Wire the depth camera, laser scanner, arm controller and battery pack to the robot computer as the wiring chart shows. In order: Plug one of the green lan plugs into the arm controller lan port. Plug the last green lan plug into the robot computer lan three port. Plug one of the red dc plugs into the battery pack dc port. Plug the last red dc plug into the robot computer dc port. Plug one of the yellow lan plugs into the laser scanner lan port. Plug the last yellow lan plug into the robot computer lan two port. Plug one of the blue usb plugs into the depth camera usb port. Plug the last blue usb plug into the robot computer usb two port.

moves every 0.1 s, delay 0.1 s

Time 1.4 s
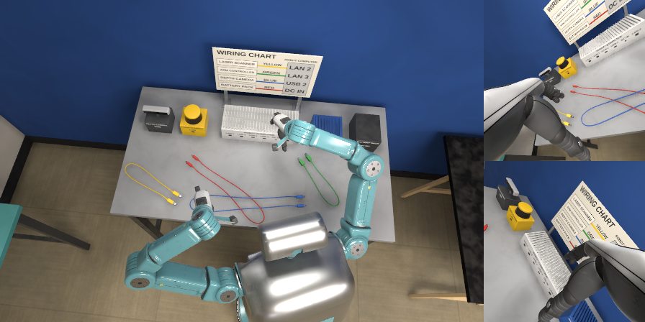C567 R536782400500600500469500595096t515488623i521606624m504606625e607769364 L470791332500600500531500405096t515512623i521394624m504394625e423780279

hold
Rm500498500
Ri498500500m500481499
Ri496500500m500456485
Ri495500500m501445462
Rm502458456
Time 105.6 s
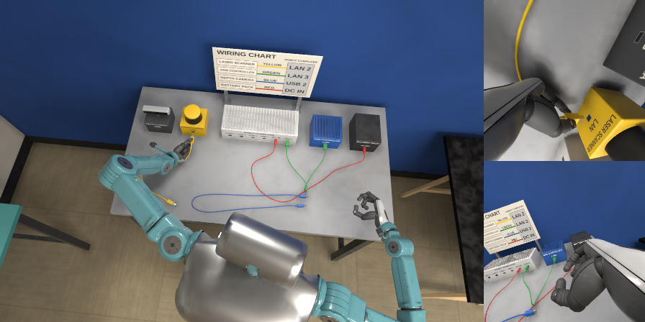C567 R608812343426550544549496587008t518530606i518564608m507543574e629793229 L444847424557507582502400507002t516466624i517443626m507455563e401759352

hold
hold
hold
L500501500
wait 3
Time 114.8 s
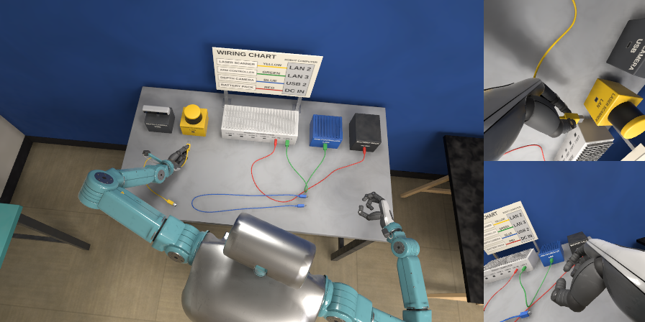C567 R613812343426550544549496587008t518530606i518564608m507543574e634793228 L443831408557507582503400507002t515466624i517443626m507455563e393746334

L506501499500502499500
L513501498499503497500
L521501498499506496500
L528501497499508495500
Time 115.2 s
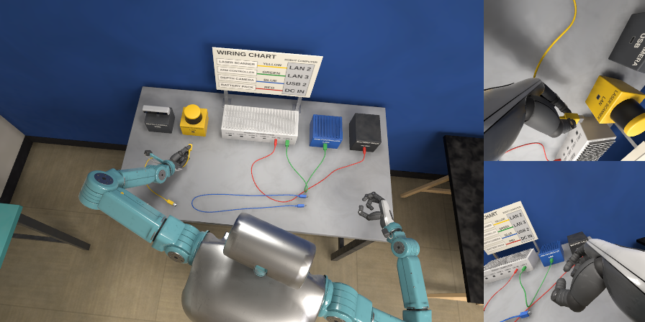C567 R613812343426550544549496587008t518530606i518564608m507543574e634793228 L446831407559507580501400507002t515466624i517443626m507455563e393748334

L534499496499510493500
L537496496500511493500
L534493497502511494500
L528492498502510495500
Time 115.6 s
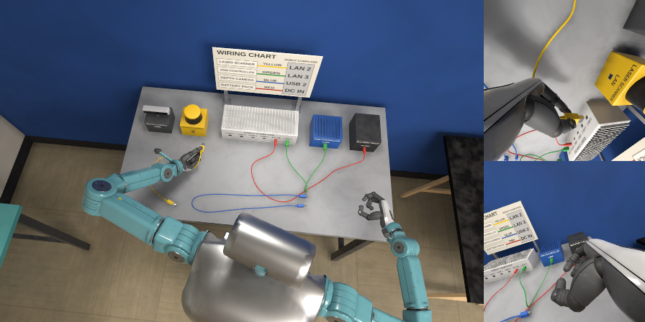C567 R613812343426550544549496587008t518530606i518564608m507543574e634793228 L460831406570501572493401509002t515466624i517443626m507455563e390759331

L522490501503508496500e495548481
L511487507505505499500e498533487
L498485511507502501500e499508495
L485491510505498502500e498495497
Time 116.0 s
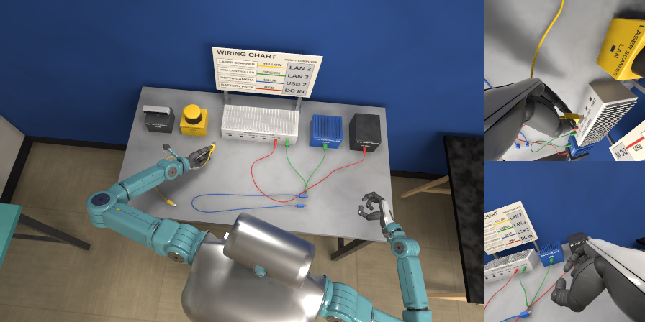C567 R613812343426550544549496587008t518530606i518564608m507543574e634793228 L469826406577495563489401505002t515466624i517443626m507455563e388774326

L477499507502494503500e496498491
L472506503499492504500
L468509501497490504500
L465513499496488504500
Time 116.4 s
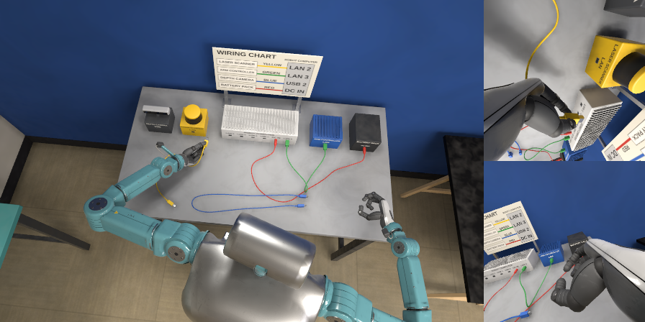C567 R613812343426550544549496587008t518530606i518564608m507543574e634793228 L460825409574496568494400501002t515466624i517443626m507455563e387774322

L464516496495488503500
L468518497494490503500e499517480
L478520504495492502500e503515495
L489523513497495501500e506514508
